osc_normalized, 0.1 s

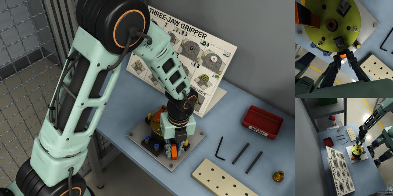R 408 -46 44, 0 0 -100, 81 -59 0, 20. Base. Camera -28 -317 867, 50 45 -74, 67 -74 1

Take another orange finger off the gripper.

[0.000, 0.000, 0.000, 0.000, 0.000, 0.000, 0.54, 0.000, 0.000, 0.000]
